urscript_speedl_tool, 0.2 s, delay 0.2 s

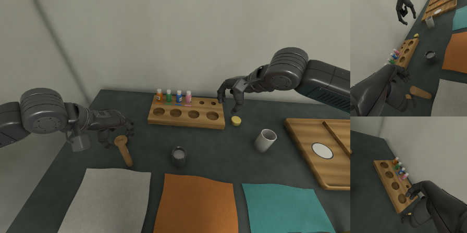R 187 382 402, 0 100 1, -42 -1 91, 46, tips 15 16 124, 24 77 125, 6 77 126, -10 40 66, -22 39 59. L -173 423 282, 0 100 0, -72 0 -70, 48, tips 15 -15 124, 24 -78 125, 6 -78 125, -10 -40 66, -21 -39 60. Base. Head -11 46. Camera 592, 0 74 67, 100 -1 0

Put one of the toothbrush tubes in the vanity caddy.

speedl(in_tool([-0.053, -0.189, -0.012, 0.00, 0.01, -0.33]), a=5) # right
rq_move(133) # right
set_thumb([0.000, 0.000, 0.000]) # right
set_index([0.000, 0.000, 0.000]) # right
set_middle([0.000, 0.000, 0.000]) # right
set_ring([0.000, 0.000, 0.000]) # right
set_little([0.000, 0.000, 0.000]) # right
speedl(in_tool([0.004, 0.002, 0.023, 0.00, 0.00, 0.00]), a=5) # left
rq_move(128) # left
set_thumb([0.000, 0.000, 0.000]) # left
set_index([0.000, 0.000, 0.000]) # left
set_middle([0.000, 0.000, 0.000]) # left
set_ring([0.000, 0.000, 0.000]) # left
set_little([0.000, 0.000, 0.000]) # left
set_base([0.000, 0.000, 0.00])
set_head([0.00, 0.00])
